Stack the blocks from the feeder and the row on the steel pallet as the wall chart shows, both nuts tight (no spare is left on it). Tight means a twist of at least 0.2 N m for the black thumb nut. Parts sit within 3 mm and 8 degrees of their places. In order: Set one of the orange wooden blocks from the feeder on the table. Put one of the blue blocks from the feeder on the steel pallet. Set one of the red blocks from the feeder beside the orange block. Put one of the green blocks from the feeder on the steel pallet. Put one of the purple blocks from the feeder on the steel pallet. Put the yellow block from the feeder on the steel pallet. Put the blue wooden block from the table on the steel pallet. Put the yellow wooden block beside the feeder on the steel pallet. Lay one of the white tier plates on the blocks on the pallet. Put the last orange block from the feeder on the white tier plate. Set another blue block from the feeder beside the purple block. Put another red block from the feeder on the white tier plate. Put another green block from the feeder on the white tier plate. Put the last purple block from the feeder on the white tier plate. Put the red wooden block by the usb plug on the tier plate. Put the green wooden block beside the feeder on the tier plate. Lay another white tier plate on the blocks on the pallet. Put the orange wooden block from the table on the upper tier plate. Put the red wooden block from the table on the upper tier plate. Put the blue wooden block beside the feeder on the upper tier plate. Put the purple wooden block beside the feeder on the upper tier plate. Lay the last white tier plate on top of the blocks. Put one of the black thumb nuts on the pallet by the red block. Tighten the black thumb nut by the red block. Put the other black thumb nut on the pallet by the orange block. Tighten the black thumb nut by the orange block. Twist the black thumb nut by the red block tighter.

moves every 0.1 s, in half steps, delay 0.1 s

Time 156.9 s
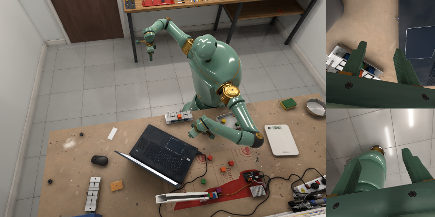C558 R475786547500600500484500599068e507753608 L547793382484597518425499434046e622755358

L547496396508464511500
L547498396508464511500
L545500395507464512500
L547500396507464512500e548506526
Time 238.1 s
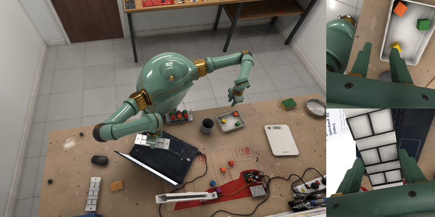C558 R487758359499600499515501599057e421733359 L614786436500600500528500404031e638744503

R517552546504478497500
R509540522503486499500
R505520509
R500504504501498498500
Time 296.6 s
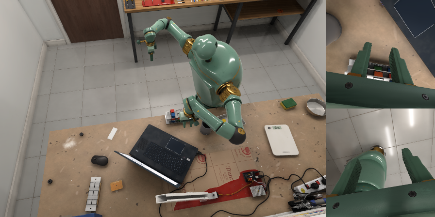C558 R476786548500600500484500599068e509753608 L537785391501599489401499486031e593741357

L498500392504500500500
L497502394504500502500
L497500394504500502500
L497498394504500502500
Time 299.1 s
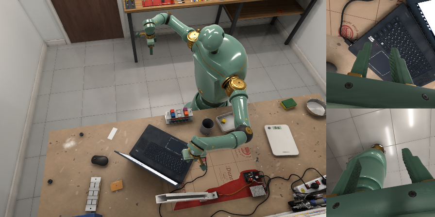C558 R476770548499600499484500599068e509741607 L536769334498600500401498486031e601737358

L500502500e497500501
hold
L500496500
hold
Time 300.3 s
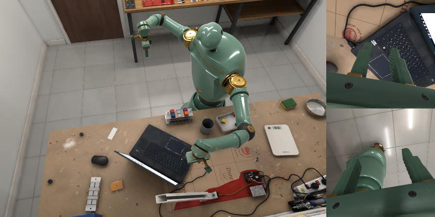C558 R466769539500600500477500597068e495739600 L541769330499600500402499479031e604736360

B523483543
B525482545
B526482547
B526481548
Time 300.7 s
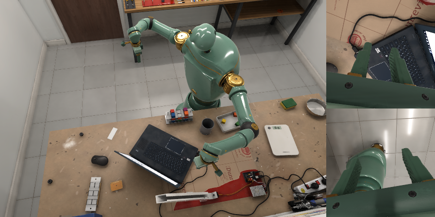C558 R451769524500600500466500594068e472739588 L551769325499600500406499467031e609736362

B526481547
B525482545
B523484542
B521485539
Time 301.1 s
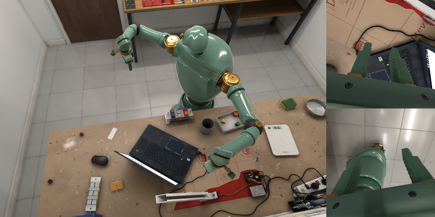C558 R436769504500600500453500588068e448739570 L562769321499600500411499454031e615736366

B519486534
B517488530
B513491523
B509493517
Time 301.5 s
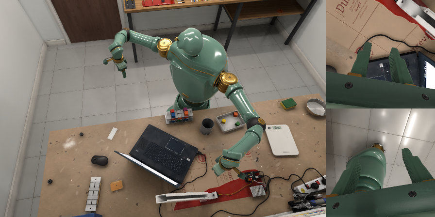C558 R427769487500600500444500583068e432739554 L571769319499600500416499445031e620736369

B506495511
B503497506
B503494509
B506487522
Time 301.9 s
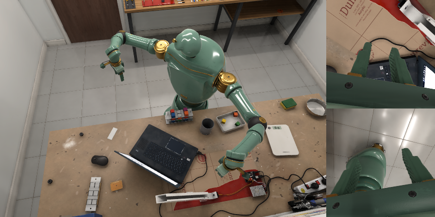C558 R424769481500600500441500581068e427739549 L575769318499600500418499442031e621736370

B511478538
B515470551
B518464561
B521460569
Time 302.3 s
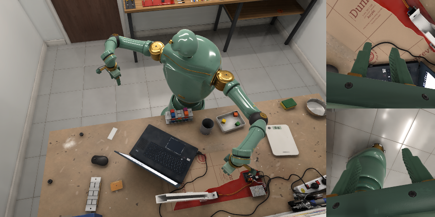C558 R417769469500600500433500574068e413739537 L584769322499600500425499434031e625736378

B522459572
B522458573
B521459569
B519464560
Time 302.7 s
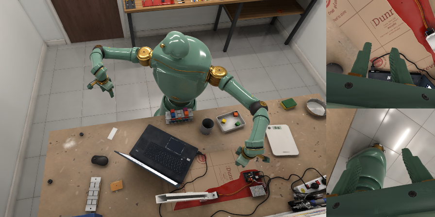C558 R408769442500600500419500559068e390739507 L602769333499600500440499420031e630736396

B516470551
B511478538
B506487523
B502493511
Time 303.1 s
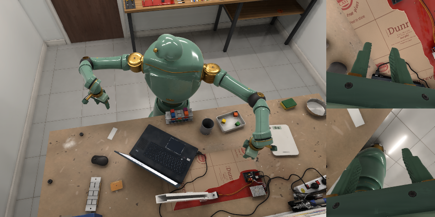C558 R404769421500600500411500546068e377740483 L612769343500600500453499412031e631736410

B500491512
B500483525
B500473540
B500463554
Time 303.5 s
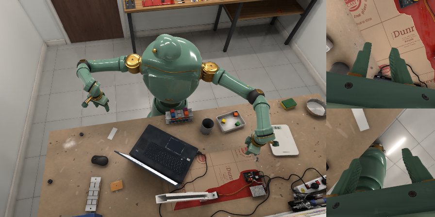C558 R404769416500600500409500541068e373739476 L616769348499600500458499409031e630736416

B500457563
B500452571
B500451572
B501452572
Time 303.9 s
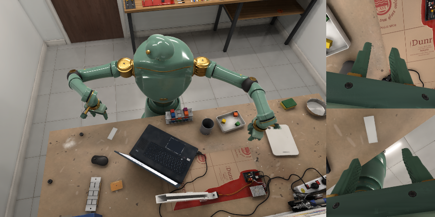C558 R404769399500600500403500524068e362739453 L624769371500600499474499403031e626736440

B501455567
B500460558
B499469546
B499478533
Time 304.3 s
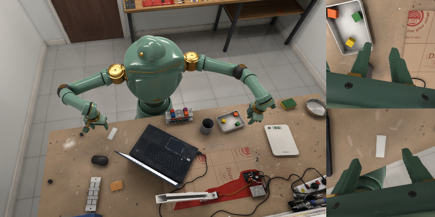C558 R407769381500600500400500505068e356739426 L628769396500600499494499400031e617736464

B500488516
B498493509
B494490517
B489481532
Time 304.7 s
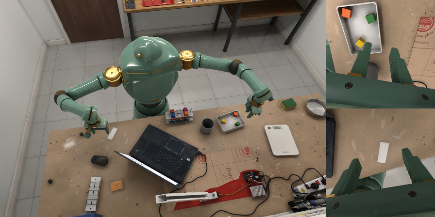C558 R409769375500600500400500498068e355739417 L629769405500600499500499400031e613736473

B485471546
B482464557
B480459566
B478456571
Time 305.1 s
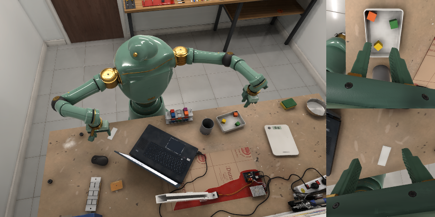C558 R412769371500600500401500486068e354739405 L627769428500600499513499401031e603736492

B478455572
B479457569
B481462562
B484468551
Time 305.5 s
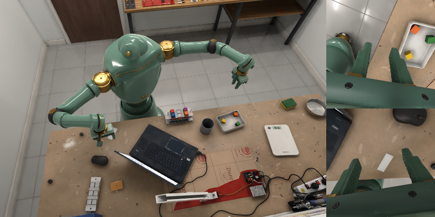C558 R420769364500600500406500466068e356739384 L618768464500600499533499406031e581736522

B487476538
B492486522
hold
hold
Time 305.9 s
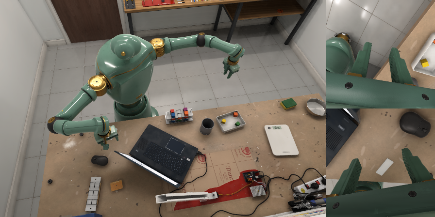C558 R424769360500600500411500455068e359739374 L609768483500600499544499410031e566736537

hold
hold
R483502498500514500510
R469504496500530500500
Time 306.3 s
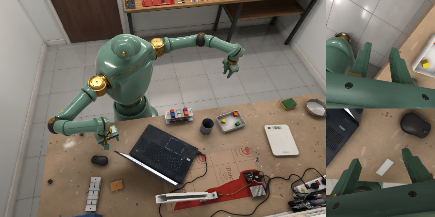C558 R425769360500600500411500455068e359739373 L609769483500600499544499410031e566736537

R452506494500546500500
R441508493500556500500
R432512493500564500500
R429512494500566500500
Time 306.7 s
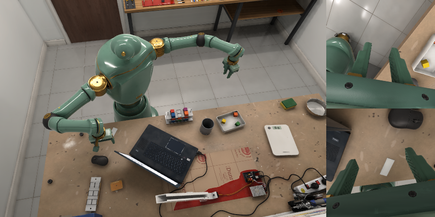C558 R415770359500600500401500484078e350737380 L610769483500600499544499410031e566736537

R430512492500566500500
R429510490500566500500
R428510489500566500500e463492553
R428508487499566502500
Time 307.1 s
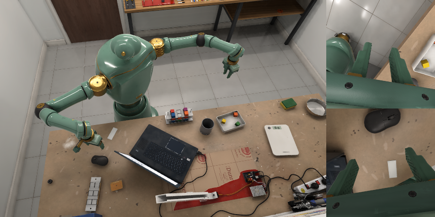C558 R400773357501600500406500533078e339732392 L610769483500600499544499410031e566736537

R432512484499566502500
R435514479500568500500
R436516471500568500500
R443518463500566500500
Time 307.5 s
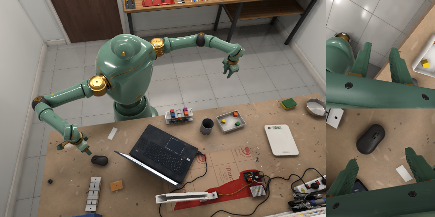C558 R386776353501600500433500574078e333731402 L610769483500600499544499410031e566736537

R452520454499566502500e499514497
R464520446499566502500
R482520437499566502500
R498520432500566500500
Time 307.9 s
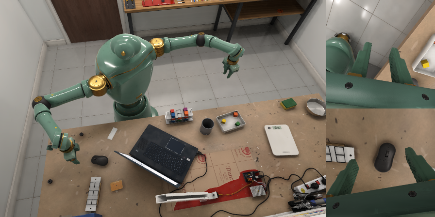C558 R376780344501600500476500597078e333733402 L610769483500600499544499410031e566735537

R514516431500566500500
R524512434499566502500
R531510437499566502500
R538510441499566502500
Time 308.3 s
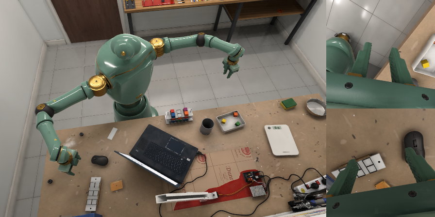C558 R378784330500600501525499597078e340736391 L610769483500600499544499410031e566736537

R542508443497564501500
R543508441498566499500
R542512443498566499500
R542518443500566500500
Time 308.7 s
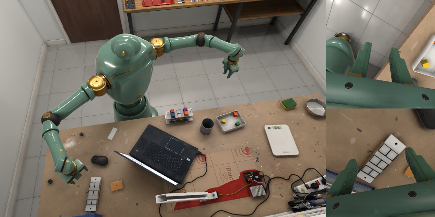C558 R386786317500600501568499573078e350739380 L610769483500600499544499410031e566735537

R543524445499566502500
R541528449497566501500
R536530455497562501500
R529532463498554499500
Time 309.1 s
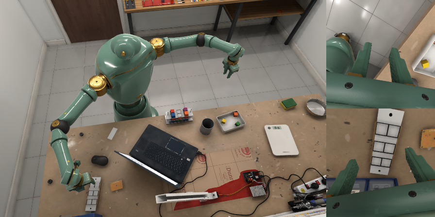C558 R394791306500600501595500532078e363742371 L610769483500600499544499410031e566736537

R522532473498538499500
R512528486498524499500
R505516494
hold
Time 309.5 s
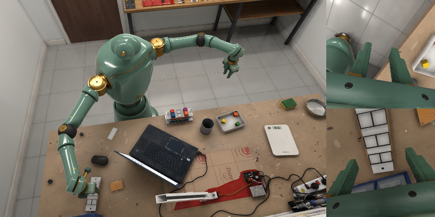C558 R399798300500600501600500502078e372745367 L610769483500600499544499410031e566736537

R502500501500500500500
hold
hold
hold
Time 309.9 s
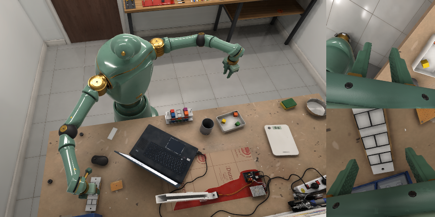C558 R399799299500600500600500500078e372746367 L610769483500600499544499410031e566735537

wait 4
R496518500
R489536499
R488548501500502500500
R492550503
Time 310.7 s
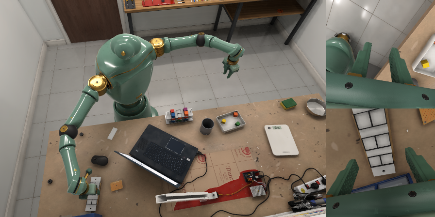C558 R398802299500600500600500500078e372747367 L610769483500600499544499410031e566736537

R496552503e500532504
R498550504e503536504
R499542502e504530504
R498526499e505518503
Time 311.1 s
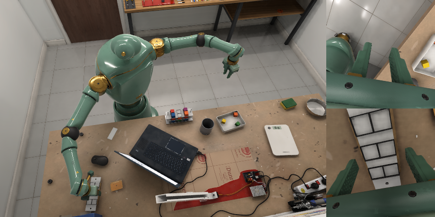C558 R397814300500600501600500500078e372753368 L610769483500600499544499410031e566736537

hold
hold
R499498502
R499500502500500500460
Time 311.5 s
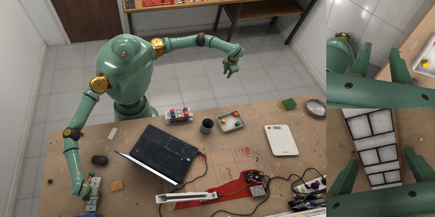C558 R397817300500600500600500500078e373756368 L610769483500600499544499410031e566736537

R500500500500500500460
R500498500500500500460
R499498502500500500490
R499494502500500500490
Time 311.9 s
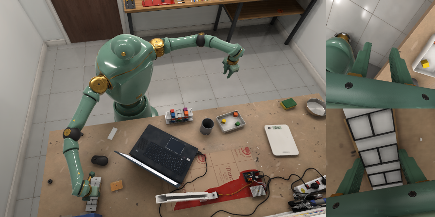C558 R397817300500600500600500500057e373756368 L610769483500600499544499410031e566736537

R500474500500500500490
R501452498
R498442499
R497448501
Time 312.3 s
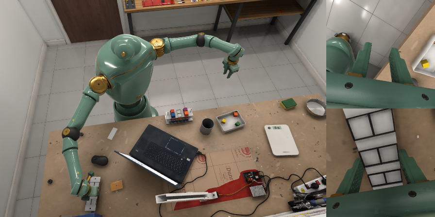C558 R397812299500600500600500499057e372754368 L610769483500600499544499410031e566736537

R499466502
hold
hold
hold
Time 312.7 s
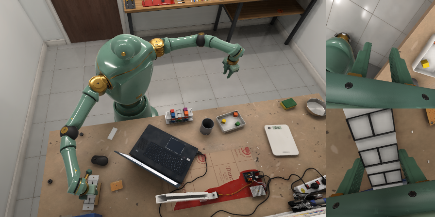C558 R397805300500600500600500499057e371751367 L610769483500600499544499410031e566736537

R497474501
R497448501
R497420501
R499404502
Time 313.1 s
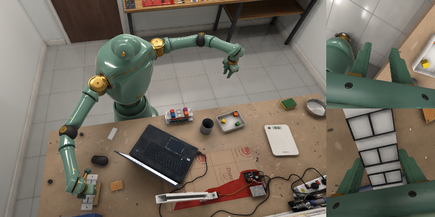C558 R397798299500600500600500500057e371749367 L610769483500600499544499410031e566736537

R501392503
R501388503
R503400504500494500500
R509414509500482500500e510448498
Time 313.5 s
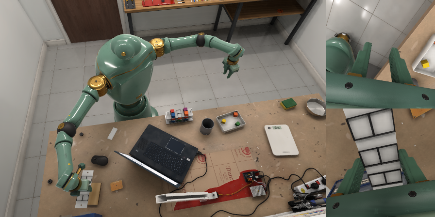C558 R397776300500600500600500500057e373740366 L610769483500600499544499410031e566736537

R525426526500462500500e496450504
R543432544500444500500e487458509
R556444559500434500500e483464512 Le500502500
R563450567502432501500e485462513 Le500504500
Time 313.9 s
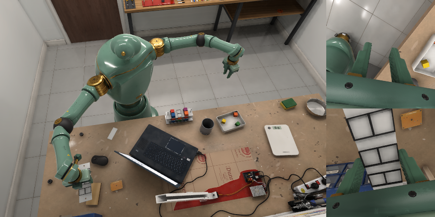C558 R403761306500600499595500531057e372730367 L610769483500600499544499410031e566736537

R563456571502432501500e489464513
R562460573503432499500e492468512
R564462574503430499500
R565464572502430501500
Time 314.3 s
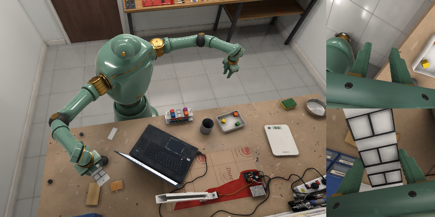C558 R416752321500600500569500573057e369723370 L610769483500600499544499410031e566736537

R566468569500432500500
R568468570501432498500
R568468570503432499500
R567466571502430501500
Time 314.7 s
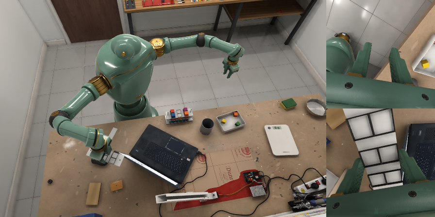C558 R430745336500600500525500597057e372719370 L610769483500600499544499410031e566736537

R567468571500430500500
R567472571501432498500
R567482571501432498500
R569488572500432500500
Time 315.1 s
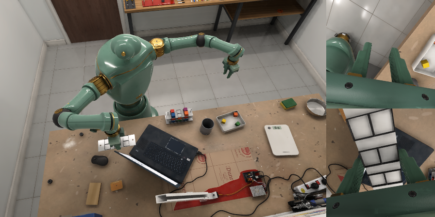C558 R443739351499600500475500597057e379713369 L610769483500600499544499410031e566736537

R570496575500432500500
R571500578501432498500
R570506579501430498500
R569512577501432498500
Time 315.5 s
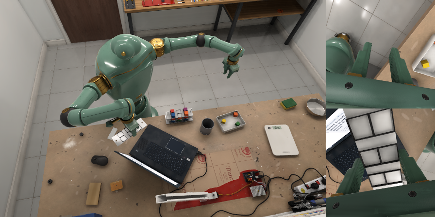C558 R458738366499600499431501573057e389709368 L610769483500600499544499410031e566736537

R570518575501432498500
R568526574503432499500
R566534573501430498500
R566538570501432498500
